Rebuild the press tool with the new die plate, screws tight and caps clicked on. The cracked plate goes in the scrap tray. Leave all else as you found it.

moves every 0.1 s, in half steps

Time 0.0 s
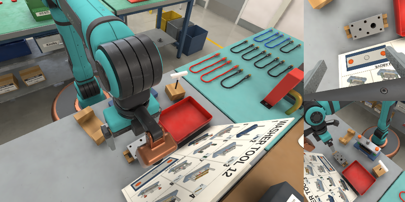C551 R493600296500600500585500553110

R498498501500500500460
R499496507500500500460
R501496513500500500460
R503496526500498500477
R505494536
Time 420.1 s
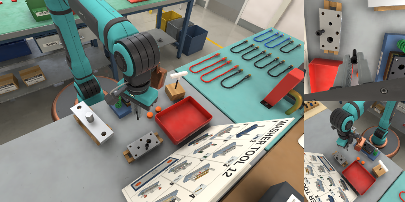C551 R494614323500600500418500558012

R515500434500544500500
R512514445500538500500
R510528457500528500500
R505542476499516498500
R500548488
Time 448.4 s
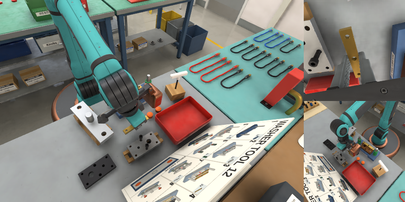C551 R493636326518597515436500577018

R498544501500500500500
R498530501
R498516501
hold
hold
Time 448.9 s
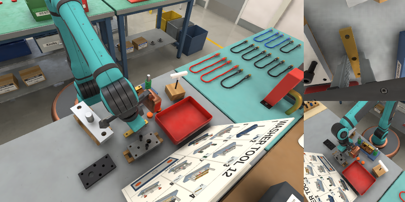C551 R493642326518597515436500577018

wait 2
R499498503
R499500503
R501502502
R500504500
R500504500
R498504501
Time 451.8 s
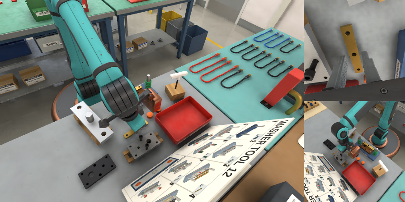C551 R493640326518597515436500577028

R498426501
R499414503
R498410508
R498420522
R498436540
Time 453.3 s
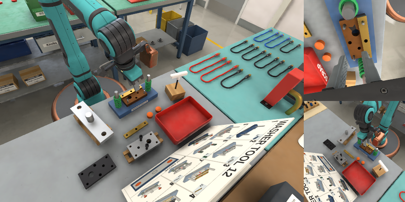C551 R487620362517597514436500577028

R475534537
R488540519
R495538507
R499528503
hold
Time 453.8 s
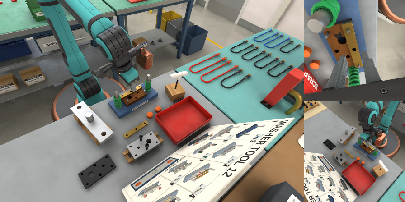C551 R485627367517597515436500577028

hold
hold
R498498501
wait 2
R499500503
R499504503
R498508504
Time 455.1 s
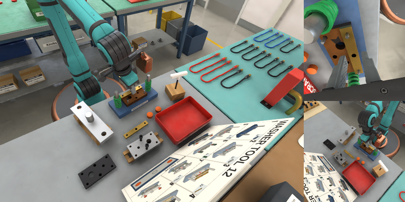C551 R484632367517597515436500577028

R499510503
R500510500
hold
hold
R498500501
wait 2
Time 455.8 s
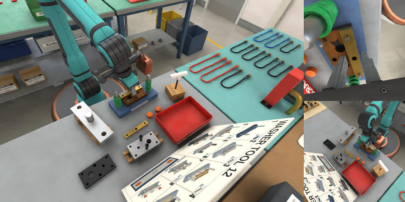C551 R484633367517597515436500577028

hold
R498498501500500500472
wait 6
R499496503
R499494503
R499490503
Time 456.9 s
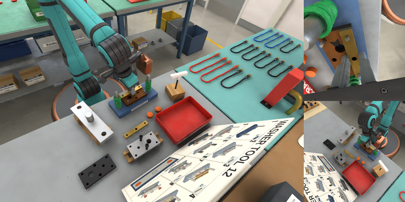C551 R484633367517597515436500577018

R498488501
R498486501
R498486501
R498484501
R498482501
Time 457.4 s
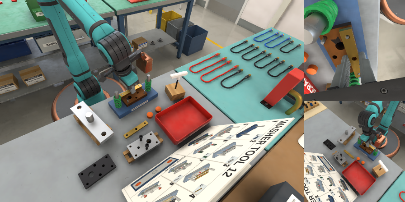C551 R484631367517597515436500577018

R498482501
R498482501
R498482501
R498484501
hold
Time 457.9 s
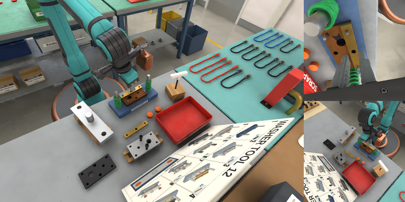C551 R484628367517597515436500577018

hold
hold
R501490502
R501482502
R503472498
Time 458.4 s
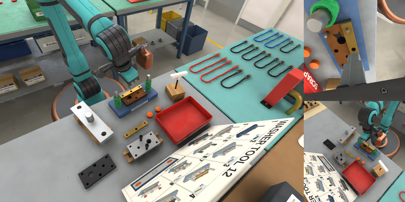C551 R485626367517597515436500577000

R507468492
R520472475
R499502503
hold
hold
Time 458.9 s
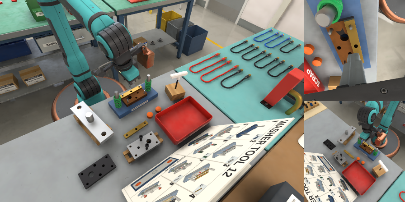C551 R485624367517597515436500577000

hold
R498498501
hold
R498498501
R498502501
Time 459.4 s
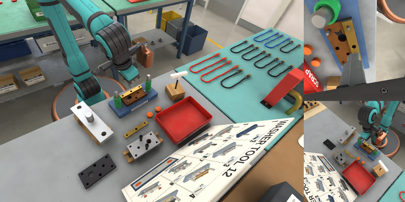C551 R485624367517597515436500577000

R498504501
R498504501
R498504501
R498504501
R498504501
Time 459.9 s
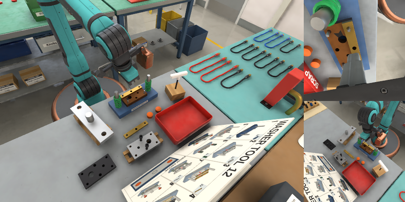C551 R485626367517597515436500577000

R499504503
R499504503
R499504503
R498504501
R498504501
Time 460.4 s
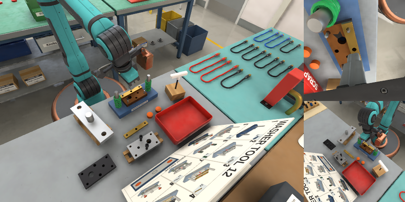C551 R485627367517597515436500577000

R498504501
R498504501
hold
hold
hold
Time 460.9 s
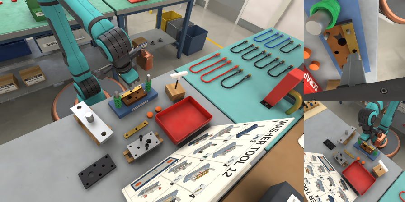C551 R485628367517597515436500577000

R498502501498500501528
R496506500
R495510499498500504500
R493512499496500505500
R495514499
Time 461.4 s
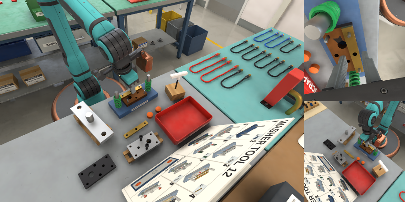C551 R484630366515598513436500577028

R496516500
R498514501
R498510501
hold
R498502501
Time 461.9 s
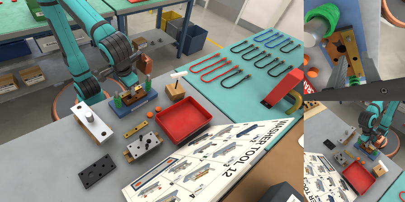C551 R484632366515598513436500577028

hold
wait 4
R498500501
R498502501
hold
R499502503
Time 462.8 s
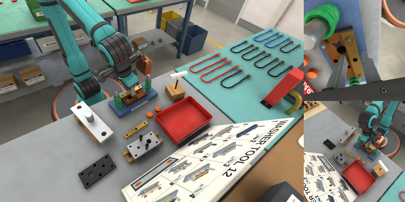C551 R484633366515598513436500577028

R499502503
R499504503
hold
R498502501
R498498501
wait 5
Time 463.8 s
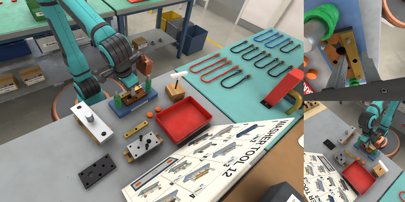C551 R484634366515598513436500577028

R498498501500500500472
hold
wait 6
R498496501
R498494501
hold
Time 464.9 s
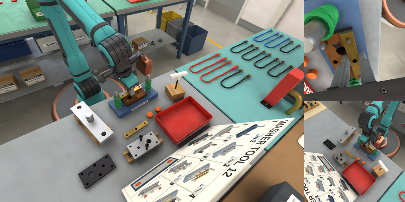C551 R483633366515598513436500577018

R498494501
R498494501
hold
R498494501
R498494501
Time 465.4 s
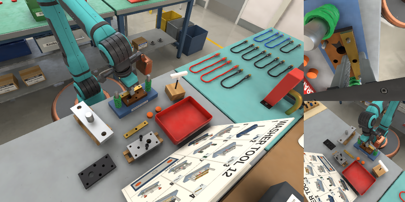C551 R483633366515598513436500577018

hold
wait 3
R498496501
R498494501
R499492503
hold
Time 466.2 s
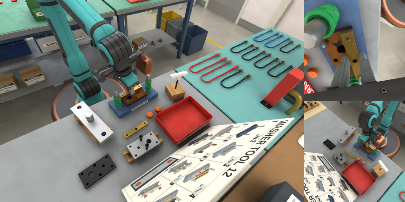C551 R483632366515598513436500577018

R499492503
hold
R498492501
R498492501
R498490501
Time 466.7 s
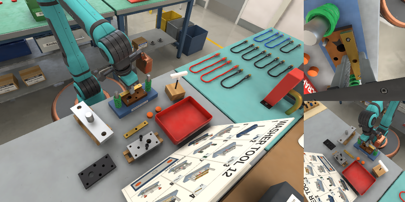C551 R483631366515598513436500577018

R500490500
R500490500
R498492501
R498492501
R498492501
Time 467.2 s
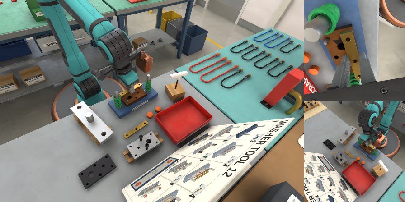C551 R483630366515598513436500577018

R499490503
R499490503
R499488503
R498488501
R498490501
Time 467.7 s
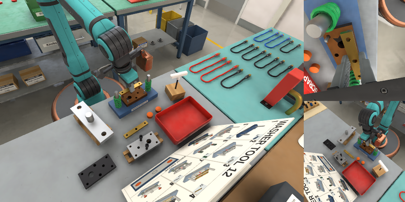C551 R484628366515598513436500577018

R498492501
hold
hold
hold
R502492499
R504486495
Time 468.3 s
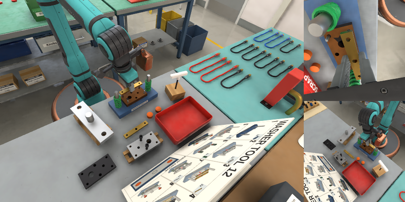C551 R484627366515598513436500577018

R509476488
R516472479
R527476466
R538484453
R546492444
